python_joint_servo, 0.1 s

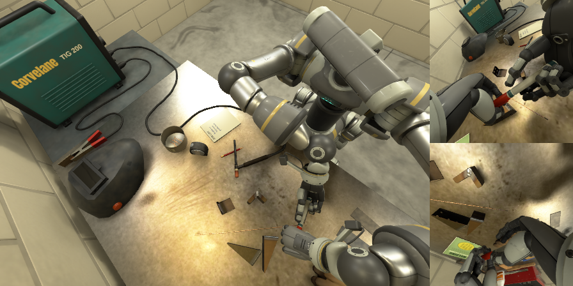R joints 146 11 -94 104 -111 60 91, 686 158 156, 90 40 -17, -28 23 -93, 26, tips 12 20 105, 20 59 105, 5 59 105, -8 34 55, -18 32 50. L joints 149 44 -103 79 128 -73 -34, 729 171 138, -13 5 -99, -37 92 10, 0, tips 10 -39 89, 18 -33 87, 5 -39 51, -9 -36 47, -18 -35 42. Torso joints 112. Camera 838 55 745, -24 -35 -90, -70 70 -9
right.servo_j([2.543, 0.198, -1.636, 1.819, -1.932, 1.050, 1.583])
right.gripper.move(0.026)
right.move_thumb(0.012, 0.020, 0.105)
right.move_index(0.020, 0.059, 0.105)
right.move_middle(0.005, 0.059, 0.105)
right.move_ring(-0.008, 0.034, 0.055)
right.move_little(-0.018, 0.032, 0.050)
left.servo_j([2.595, 0.765, -1.803, 1.386, 2.230, -1.273, -0.589])
left.gripper.move(0.000)
left.move_thumb(0.010, -0.039, 0.089)
left.move_index(0.018, -0.033, 0.087)
left.move_middle(0.005, -0.039, 0.051)
left.move_ring(-0.009, -0.036, 0.047)
left.move_little(-0.018, -0.035, 0.042)
torso.move(0.112)

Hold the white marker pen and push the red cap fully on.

right.servo_j([2.556, 0.207, -1.631, 1.808, -1.876, 1.024, 1.527])
right.move_thumb(0.013, 0.019, 0.104)
right.move_ring(-0.009, 0.034, 0.055)
right.move_little(-0.017, 0.032, 0.050)
left.servo_j([2.598, 0.765, -1.801, 1.387, 2.230, -1.274, -0.588])
left.gripper.move(0.001)
left.move_thumb(0.017, -0.055, 0.078)
left.move_index(0.020, -0.024, 0.078)
left.move_middle(0.005, -0.038, 0.053)
left.move_ring(-0.009, -0.036, 0.046)
left.move_little(-0.018, -0.035, 0.043)
